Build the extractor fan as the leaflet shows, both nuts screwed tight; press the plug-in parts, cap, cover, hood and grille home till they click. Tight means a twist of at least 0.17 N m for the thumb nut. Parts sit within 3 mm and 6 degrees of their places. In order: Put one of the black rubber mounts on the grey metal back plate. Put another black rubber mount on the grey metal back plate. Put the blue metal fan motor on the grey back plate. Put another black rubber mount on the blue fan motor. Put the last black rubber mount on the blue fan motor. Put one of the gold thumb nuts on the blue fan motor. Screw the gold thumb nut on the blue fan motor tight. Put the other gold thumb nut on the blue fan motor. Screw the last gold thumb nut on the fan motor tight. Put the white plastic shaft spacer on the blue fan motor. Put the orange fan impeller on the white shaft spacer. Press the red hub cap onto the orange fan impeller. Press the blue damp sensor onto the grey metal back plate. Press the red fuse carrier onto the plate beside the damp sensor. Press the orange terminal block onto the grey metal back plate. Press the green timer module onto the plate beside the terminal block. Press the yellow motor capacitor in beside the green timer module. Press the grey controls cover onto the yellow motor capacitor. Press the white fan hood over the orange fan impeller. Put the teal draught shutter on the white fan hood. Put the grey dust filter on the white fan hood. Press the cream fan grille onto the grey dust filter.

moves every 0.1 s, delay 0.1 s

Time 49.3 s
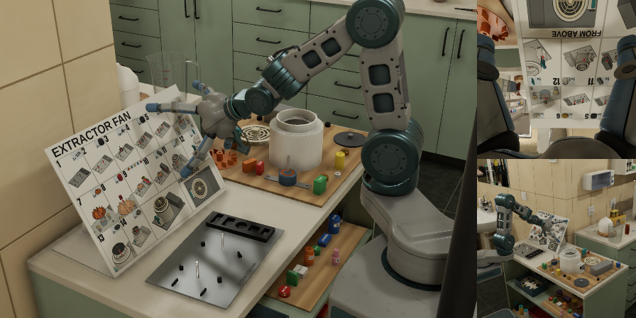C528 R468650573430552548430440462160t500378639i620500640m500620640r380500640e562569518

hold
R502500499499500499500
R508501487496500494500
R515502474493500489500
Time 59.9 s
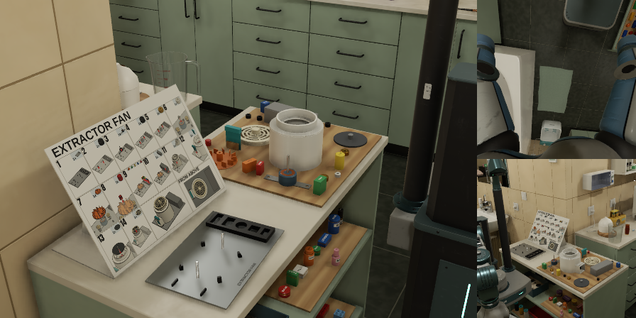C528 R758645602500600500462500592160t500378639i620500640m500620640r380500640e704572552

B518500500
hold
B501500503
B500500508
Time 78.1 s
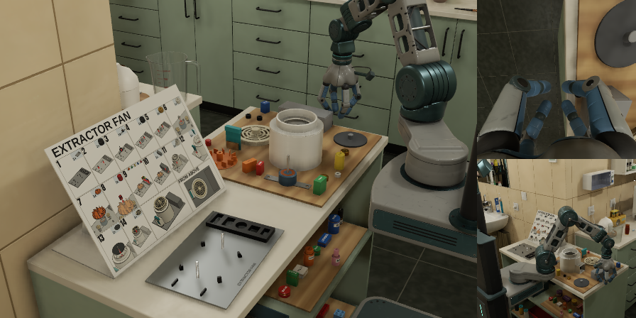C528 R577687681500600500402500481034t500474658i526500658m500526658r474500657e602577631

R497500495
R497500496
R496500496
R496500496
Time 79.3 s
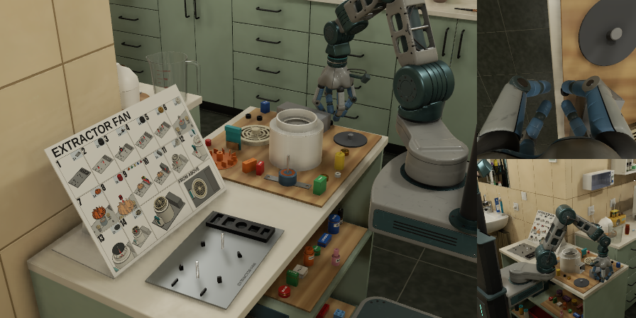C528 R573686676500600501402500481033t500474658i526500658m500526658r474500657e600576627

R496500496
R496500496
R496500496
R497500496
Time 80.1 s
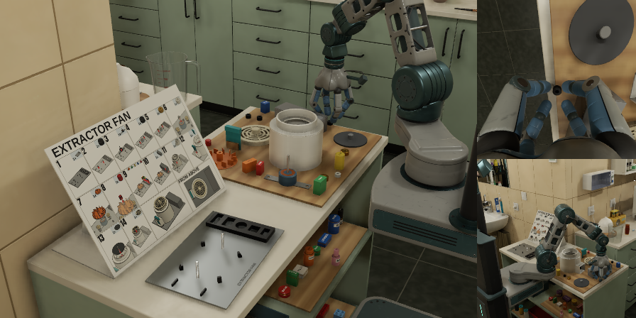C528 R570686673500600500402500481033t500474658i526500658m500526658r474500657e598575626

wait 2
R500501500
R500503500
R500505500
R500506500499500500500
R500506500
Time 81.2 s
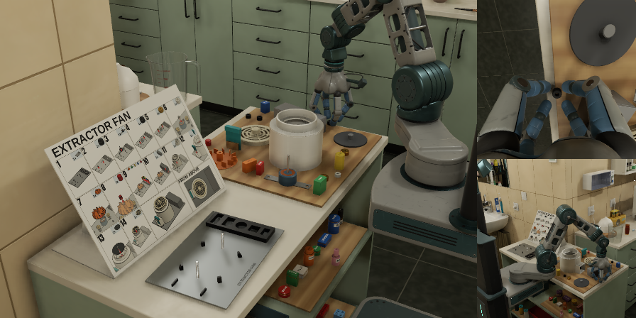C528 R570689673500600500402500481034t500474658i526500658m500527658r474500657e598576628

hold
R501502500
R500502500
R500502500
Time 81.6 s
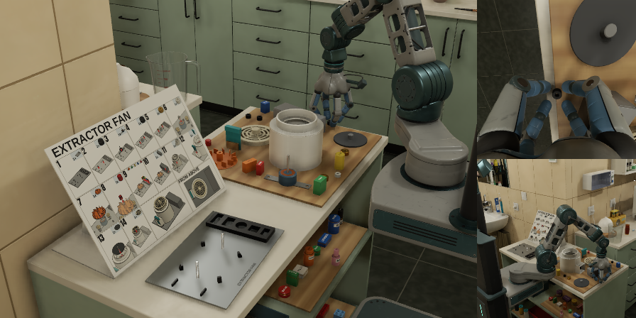C528 R570690673500600500402500481034t500474658i526500658m500527658r474500657e597576628

R500502500
R500502500
R500500500
Ri501500500
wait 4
Rt500501500i498500500m500498500r501500500
Rt500505500i494500500m500495500r505500500
Rm500495500
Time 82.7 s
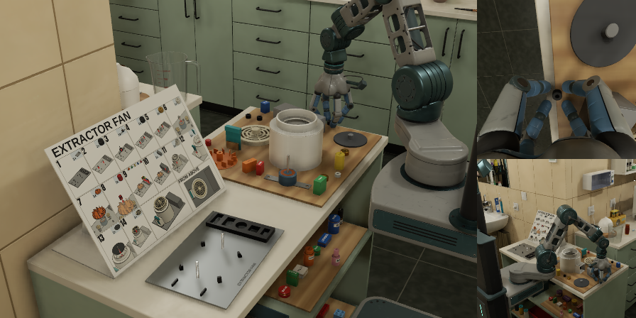C528 R570691673500600500402500481034t500474658i526500658m500526658r474500657e597577628

Rt500505500i494500500m500495500r505500500
Rt500505500i494500500m500495500r505500500
Rt500505500i494500500m500495500r505500500
Rt500505500i494500500m500495500r505500500
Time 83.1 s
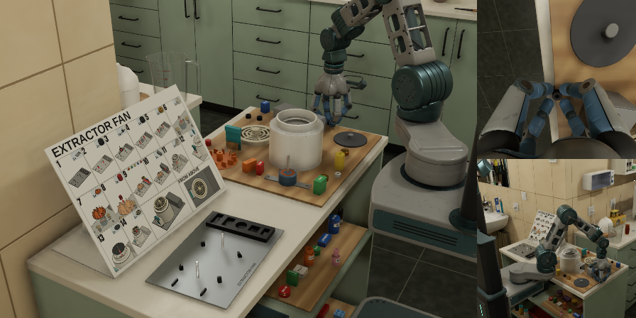C528 R570691673500600500402500481021t500480658i519500658m500520658r480500658e597577628

Rt500505500i494500500m500495500r505500500
Rt500502499i497500499m500498499r502500499
Rt500505497i492500495m500492496r508500496
Rt500508495i486500492m500486492r514500492
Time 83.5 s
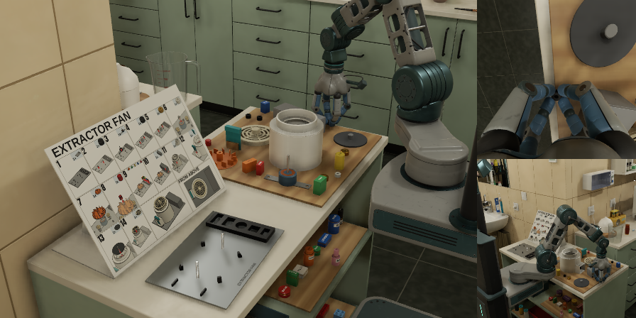C528 R570690673500600499402500481015t500484658i516500659m500518659r482500659e597576628

Rt500510494i484500490m500484491r516500491
Rt500509495i484500492
Ri485500492
hold
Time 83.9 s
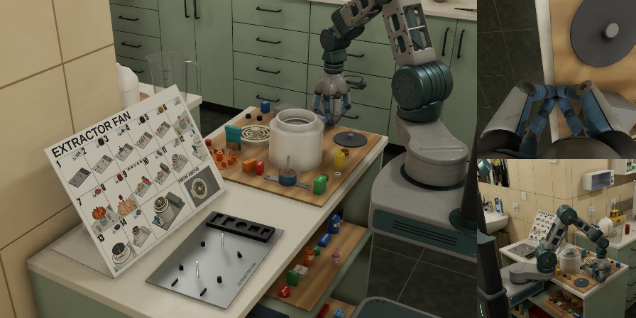C528 R570691673500600500402500481012t500485657i515500657m500516657r483500657e597577628

hold
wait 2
R500497500
R500495500
R500494501
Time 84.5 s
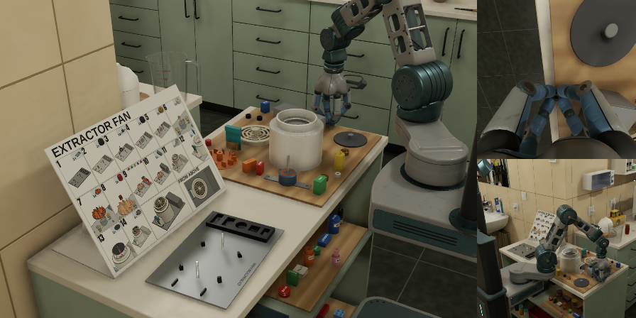C528 R570690674500600500402500481012t500485657i515500657m500516657r484500657e597576628

R500494501500500499500
R501493500
R500493500
R501493500
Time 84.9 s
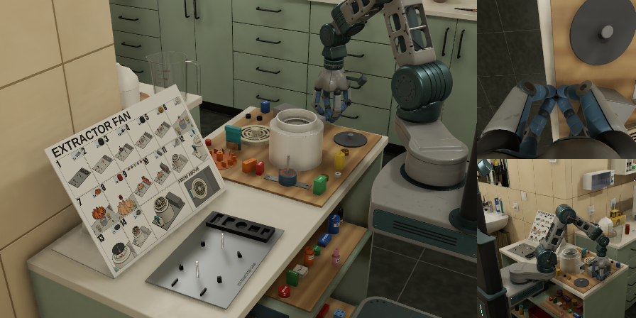C528 R570687674501600500402501481012t500485657i515500657m500516657r484500657e598576627

R500493501
R500492501
R500492501
R500495500
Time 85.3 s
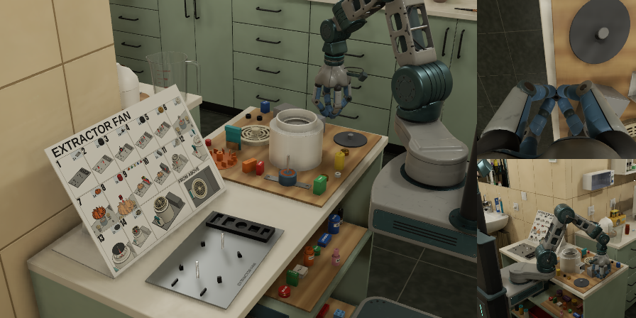C528 R570684674501600500402501481012t500485657i515500657m500516657r484500657e599575625

hold
R500500500
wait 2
R499487496
R498474491501500501500
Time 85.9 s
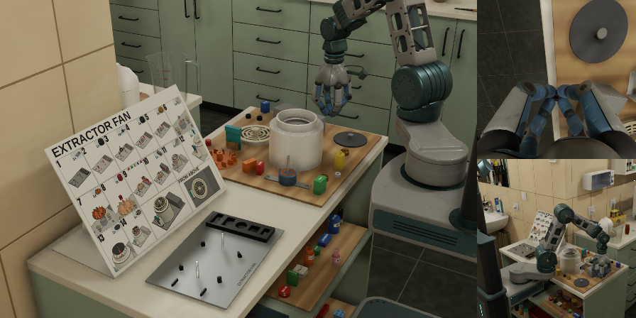C528 R570683674501600500402501481012t500485657i515500657m500516657r484500657e599574625

R498468489
R498469487
R495469479499500500500
R492469468
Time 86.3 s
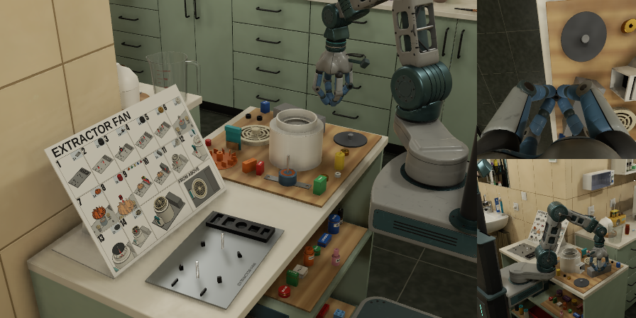C528 R570671670500600501402500481012t500485657i515500657m500516657r484500657e603570616

R491468462
R492470461
R491479458t500508497
R489489455
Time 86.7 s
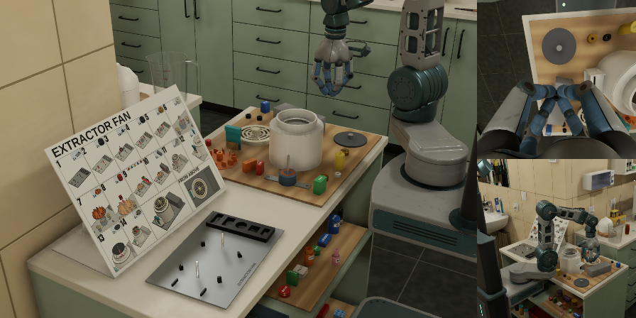C528 R566657655499600501402500481012t500485657i515500657m500516657r484500657e609567601

R488494453
R489494452
R489494453
R488495454
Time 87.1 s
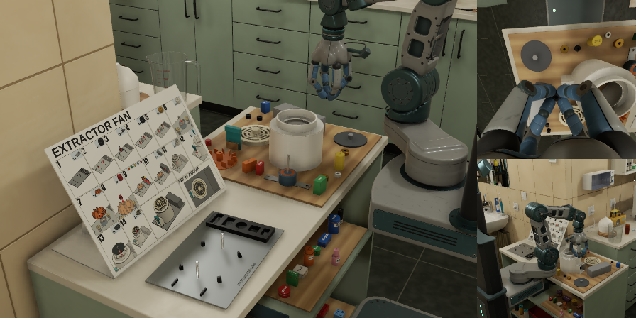C528 R562653635499600501402500481012t500485657i515500657m500516657r484500657e616569590

R485499456e509505496
R481502459
R480503461
R480503460
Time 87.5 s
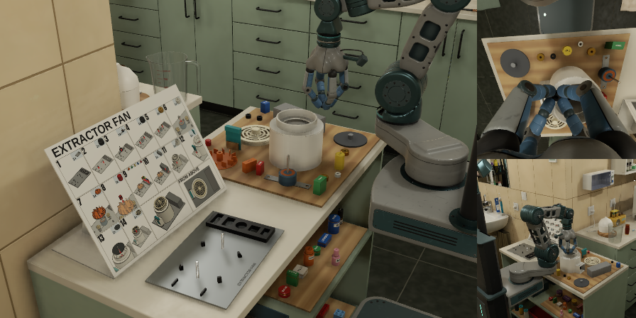C528 R555653616499600501402500481012t500485657i515500657m500516657r484500657e620571588

R480502460
R480502461
R481502462
R481502461
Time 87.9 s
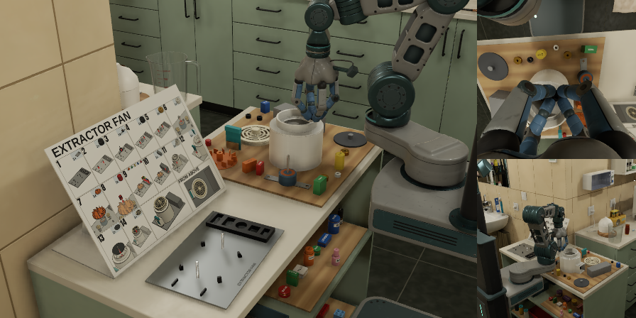C528 R547654599500600501402500481012t500485657i515500657m500516657r484500657e616572588

R481502461
R480503462
R479504464
R477506465
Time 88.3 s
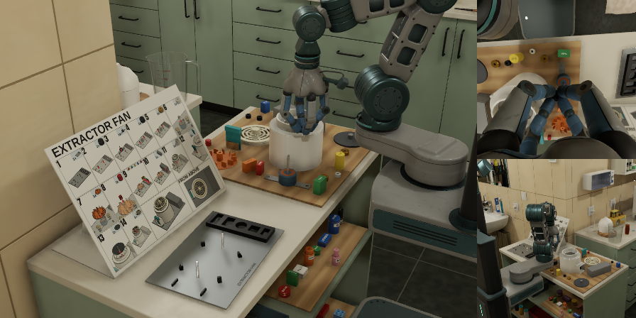C528 R538655583500600501402500481012t500485657i515500657m500516657r484500657e608571588

R476507466
R476508466
R477508466
R477509466
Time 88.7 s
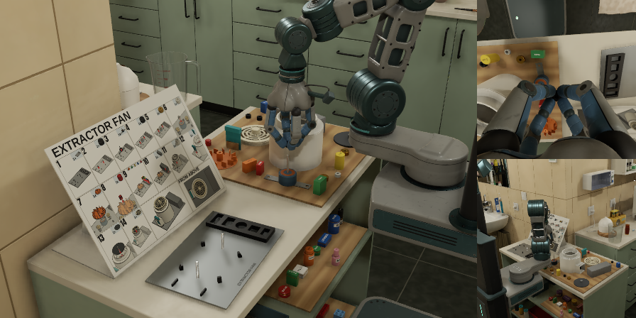C528 R528658568500600501402500481012t500485657i515500657m500516657r484500657e594569584

R476509466
R476508466
R476507466
R477507467
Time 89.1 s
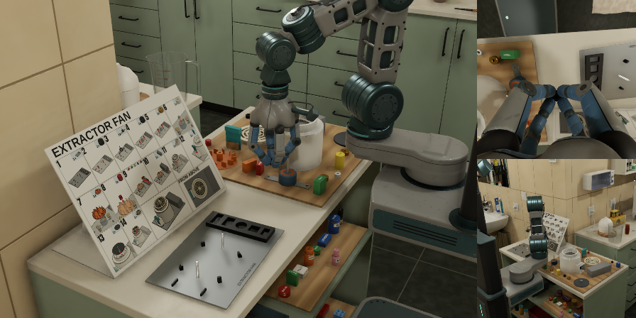C528 R518661553500600501402500481012t500485657i515500657m500516657r484500657e580567576

R481506475
R485505482
R487503486
R488503485
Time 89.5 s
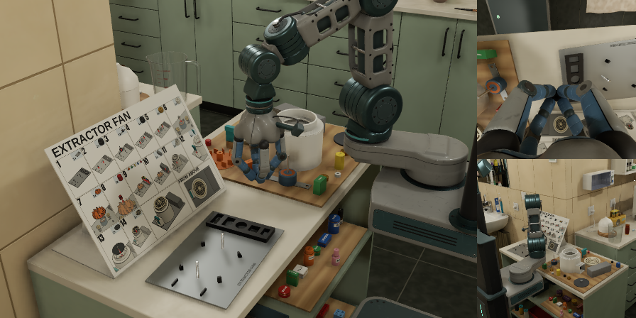C528 R510664541500600500402500481012t500485657i515500657m500516657r484500657e569568568

R488503485
R489503487
R493502492
hold
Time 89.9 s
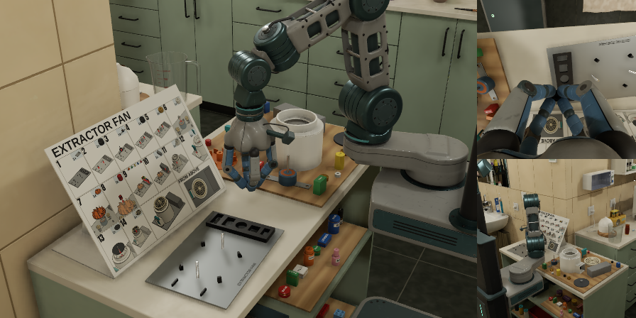C528 R504665535500600500402500481012t500485657i515500657m500516657r484500657e563569563

hold
hold
hold
R492502489
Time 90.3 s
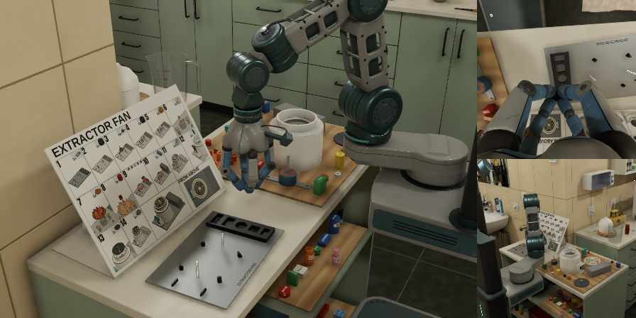C528 R504666535500600500402500481012t500485657i515500657m500516657r484500657e562569562

R485504478
R481506473
R482506475
R482505475
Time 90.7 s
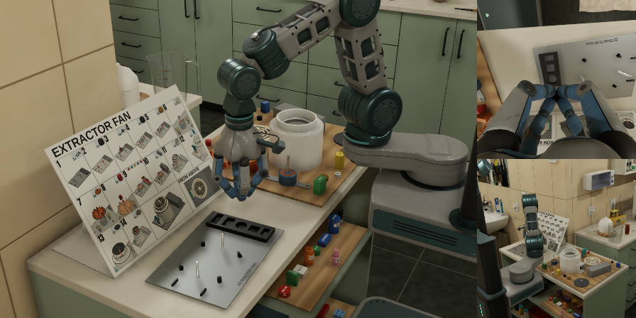C528 R498667527500600500402500481012t500485657i515500657m500516657r484500657e556571557

R482505475
R486506481
R490506489
R493505492
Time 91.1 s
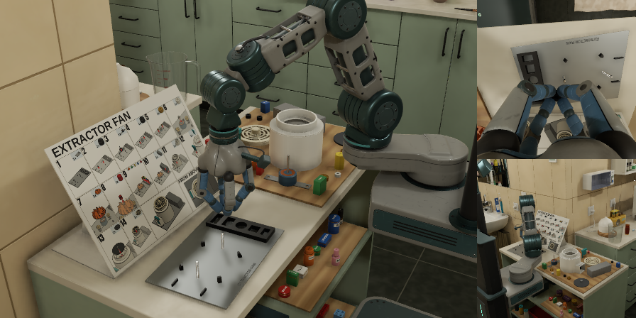C528 R491670517500600501402500481012t500485657i515500657m500516657r484500657e549574549

R493505492
R496504494
hold
hold
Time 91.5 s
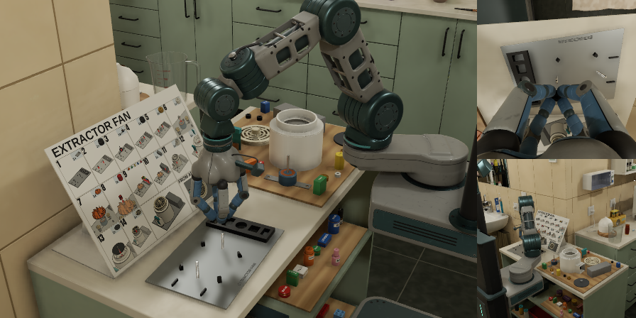C528 R488672514500600500402500481012t500485657i515500657m500516657r484500657e546576546

hold
hold
R501502500
R502504500
R502506500
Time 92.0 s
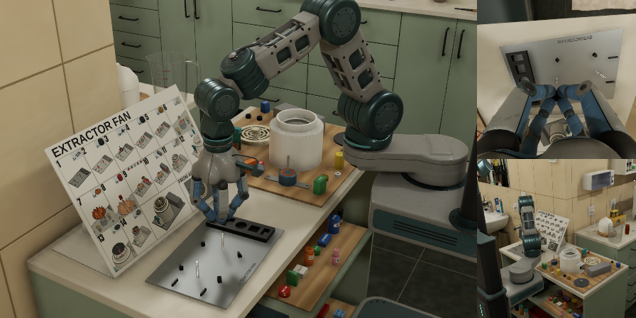C528 R489672514500600500402500481012t500485657i515500657m500516657r484500657e546576546

R502506500499500499500
R503506499
R502505500
R502503500
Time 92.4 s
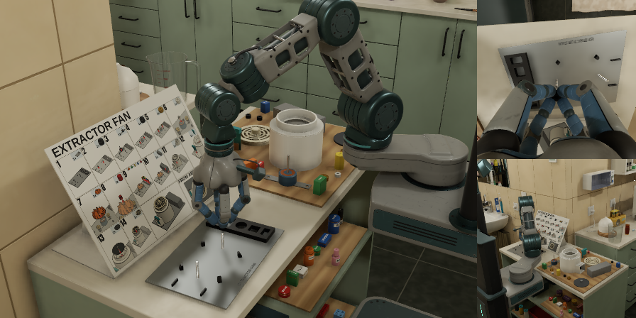C528 R490675514500600499402500481012t500485657i515500657m500516657r484500657e545577546

R501501500
hold
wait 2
R500501500
R500503499
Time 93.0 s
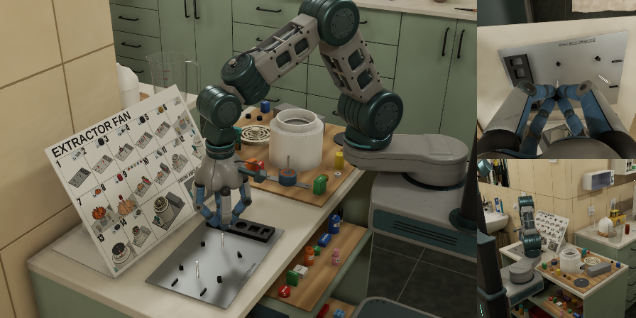C528 R490676514500600499402500481012t500485657i515500657m500516657r484500657e545577546

R500505499
R500505499
R500505499501500501500
R501505499
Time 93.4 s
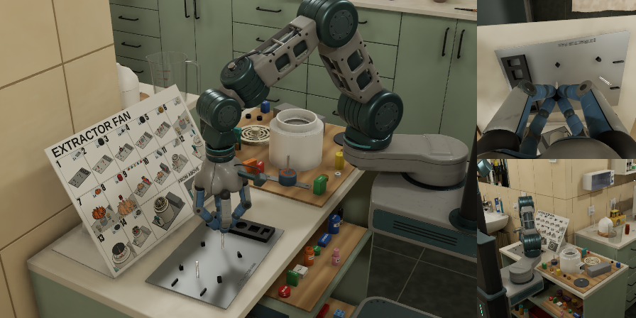C528 R490678513500600499402500481012t500485657i515500657m500516657r484500657e544577545

R501505499
R500504500
R500503501
hold
